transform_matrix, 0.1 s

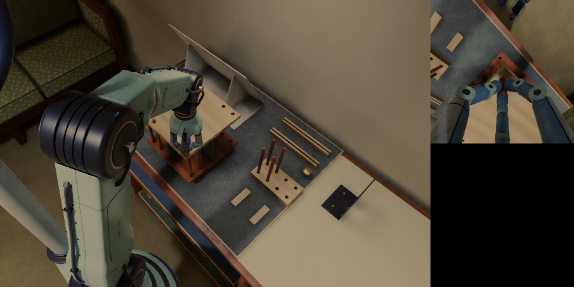R 363 190 1085, -4 1 -100, -26 96 2, 7, tips 0 -10 146, 10 6 148, -10 6 147. Base. Camera 62 -248 1876, 38 40 -83, 73 -69 0
matrix: -0.964 -0.262 -0.037 0.363 -0.263 0.965 0.012 0.190 0.032 0.022 -0.999 1.085; gripper: 0.007; thumb: 0.000 -0.010 0.146; index: 0.010 0.006 0.148; middle: -0.010 0.006 0.147
base: 0.000 0.000 0.000

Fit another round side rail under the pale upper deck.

matrix: -0.964 -0.262 -0.035 0.363 -0.263 0.965 0.014 0.190 0.030 0.022 -0.999 1.072; gripper: 0.000; thumb: 0.000 -0.002 0.143; index: -0.003 0.001 0.140; middle: 0.002 0.001 0.140
